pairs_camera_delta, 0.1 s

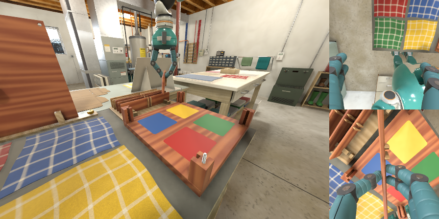R -1 -144 440, 0 91 42, 100 1 -1, 2, tips 0 -10 145, 12 9 146, -12 9 146. L -363 -194 -217, 0 91 42, 75 -28 61, 126, tips 0 75 145, 12 -74 147, -12 -74 147. Base. Head -42 25. Camera 258, 0 -91 -42

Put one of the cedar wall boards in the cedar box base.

R: position x=+17 y=+4 z=-9 rotation rx=+0.0 ry=-8.2 rz=-4.4 grip=-2 thumb thumb_x=+0 thumb_y=+21 thumb_z=-12 index index_x=+0 index_y=-18 index_z=-9 middle middle_x=+0 middle_y=-18 middle_z=-9 | L: position x=+0 y=+0 z=+0 | base forward=+0 left=+0 turn_left=+0.0
